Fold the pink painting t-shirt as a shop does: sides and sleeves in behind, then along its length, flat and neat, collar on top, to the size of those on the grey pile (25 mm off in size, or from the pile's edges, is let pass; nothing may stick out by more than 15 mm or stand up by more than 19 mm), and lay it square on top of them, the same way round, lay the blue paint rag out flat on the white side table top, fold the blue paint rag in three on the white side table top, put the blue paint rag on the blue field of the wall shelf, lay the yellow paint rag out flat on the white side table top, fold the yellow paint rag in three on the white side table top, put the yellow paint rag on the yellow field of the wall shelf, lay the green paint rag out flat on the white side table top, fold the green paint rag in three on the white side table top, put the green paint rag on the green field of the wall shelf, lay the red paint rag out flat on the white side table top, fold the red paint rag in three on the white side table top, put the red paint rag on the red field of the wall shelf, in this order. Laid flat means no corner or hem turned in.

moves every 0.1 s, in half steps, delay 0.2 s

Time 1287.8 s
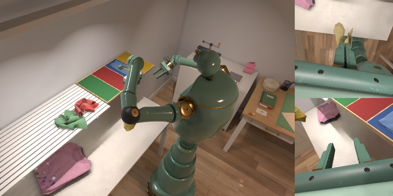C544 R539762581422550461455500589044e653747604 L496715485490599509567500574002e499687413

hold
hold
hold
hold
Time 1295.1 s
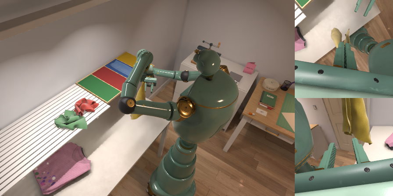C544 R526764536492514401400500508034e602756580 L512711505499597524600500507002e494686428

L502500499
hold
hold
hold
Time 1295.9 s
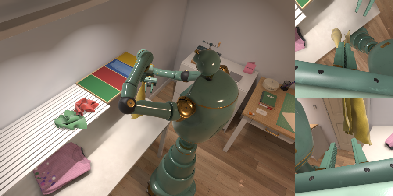C544 R526764536492514401400500508034e602756580 L512711505498597524600500507002e494686428

hold
hold
hold
hold
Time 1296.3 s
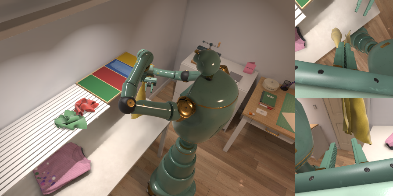C544 R526764536492514401400500508034e602756580 L512711505498597524600500507002e494686428

hold
hold
hold
hold
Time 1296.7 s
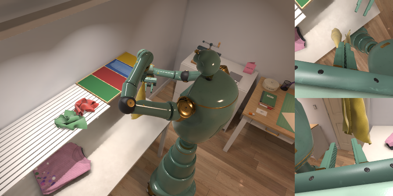C544 R526764536492514401400500508034e602756580 L512711505498597524600500507002e494686428

hold
hold
hold
hold
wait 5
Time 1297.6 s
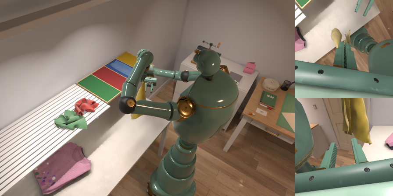C544 R526764536492514401400500508034e602756580 L512711505498597524600500507002e494686428

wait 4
R501498490500500500503
R499498479498502501496e500514486
R497500469
R496502463497502499497
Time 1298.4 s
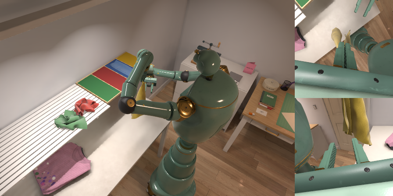C544 R526764534492514401400500508037e602756580 L512711505498597524600500507002e494686428

R495502458497504499500
R495502458497504499500
R495502458498504501500
R497504457498504501497
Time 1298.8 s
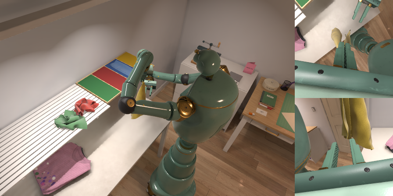C544 R525765526490512401401500510027e603760576 L512711505498597524600500507002e494686428

R497504457498502501507
R496504460498502501500
R496504460
R496502460
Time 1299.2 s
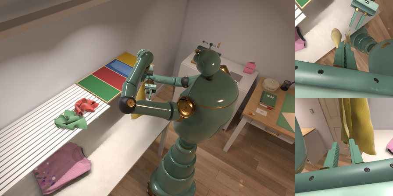C544 R523766516488510401401499512024e603765570 L512711505498597524600500507002e494686428

R498502466
R497502476
R499500487
hold
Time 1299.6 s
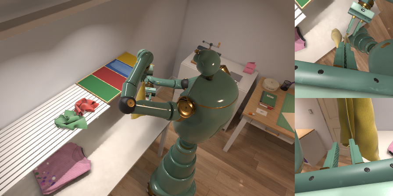C544 R523766509487510401401499513024e602766566 L512711505498597524600500507002e494686428

hold
hold
hold
hold
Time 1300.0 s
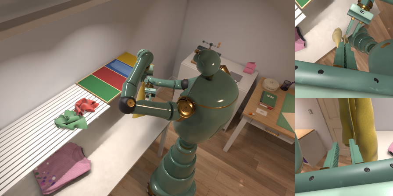C544 R523766508487510401401499513024e602766566 L512711505498597524600500507002e494686428

hold
hold
hold
hold
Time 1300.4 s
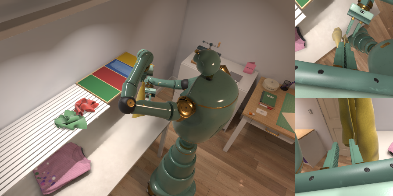C544 R522766508487510401401499513024e602766566 L512711505498597524600500507002e494686428

hold
hold
hold
hold
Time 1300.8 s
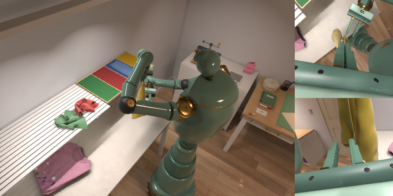C544 R522766508487510401401499513024e602766566 L512711505498597524600500507002e494686428

hold
R500498512500500500505
R499496524500500500507
R497496533
R494496532
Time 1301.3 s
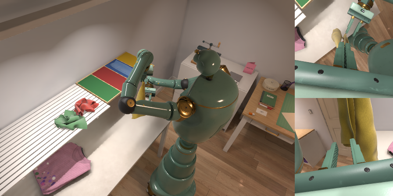C544 R522766511487510401401500513031e602765567 L512711505498597524600500507002e494686428

R490500522
R491502512
R494502506
hold
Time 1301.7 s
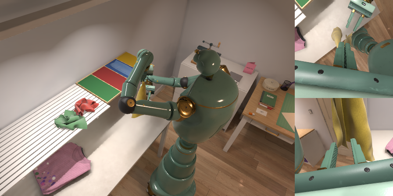C544 R521766516487510401401500513031e601763569 L512711505498597524600500507002e494686428

hold
hold
hold
hold
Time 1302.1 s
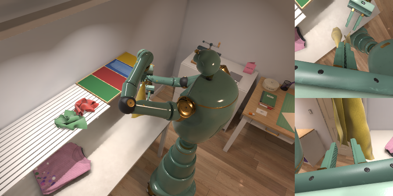C544 R520766517487510401401500513031e600763569 L512711505498597524600500507002e494686428

hold
hold
hold
hold
